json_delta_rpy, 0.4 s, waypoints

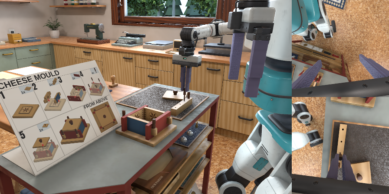R 341 -282 109, 0 0 -100, 86 -50 0, 11. L 261 271 305, 0 0 -100, 0 100 0, 128. Base. Camera 446 824 462, 7 -94 -34, -100 -8 0

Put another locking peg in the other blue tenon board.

{"right": {"position": {"x": 13.3, "y": 10.0, "z": 35.5}, "rotation": {"roll": 0.0, "pitch": -0.1, "yaw": 0.0}, "grip": 0.00}, "left": {"position": {"x": 0.3, "y": 0.1, "z": -0.1}}, "base": {"forward": -0.2, "left": 0.0, "turn_left": 0.0}}
